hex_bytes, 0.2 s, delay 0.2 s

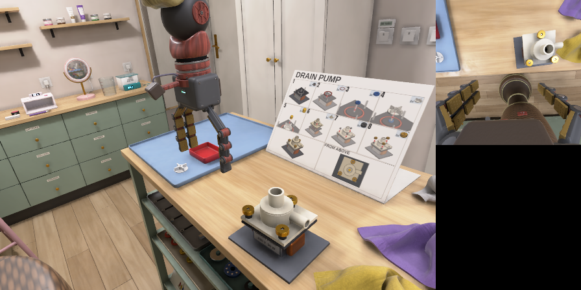R -54 271 523, 0 100 0, 57 0 -82, 132. Camera 466, -4 42 91, 99 11 0

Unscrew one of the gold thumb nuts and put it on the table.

8A38B28718037F5B9164A
